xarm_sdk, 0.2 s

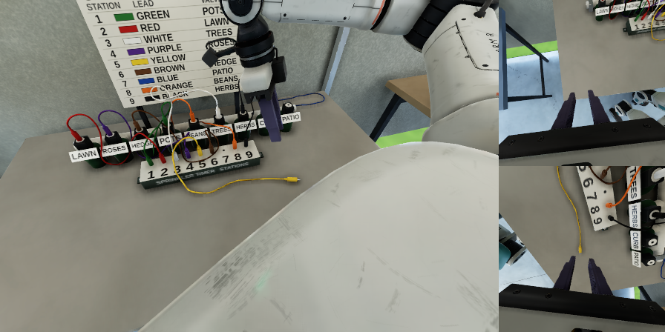R 368 -349 178, -24 -18 -95, 60 -80 0, 32. L 428 367 270, 31 -15 -94, -43 -90 0, 32. Base. Head -41 50. Camera 128 -51 494, 48 -43 -76, -66 -75 0
right.set_servo_cartesian([368.4, -349.1, 178.0, 179.8, 17.4, 36.9])
right.set_gripper_position(215)
left.set_servo_cartesian([428.1, 366.6, 270.0, -179.8, -20.0, -25.8])
left.set_gripper_position(210)
base.move(0.0, 0.0, 0.0)
head.move(-41.4, 49.9)

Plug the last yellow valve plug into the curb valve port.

right.set_servo_cartesian([359.9, -345.2, 137.9, 179.7, 30.8, 41.0])
left.set_servo_cartesian([428.2, 366.6, 269.9, -179.9, -20.0, -25.8])
head.move(-41.3, 49.9)
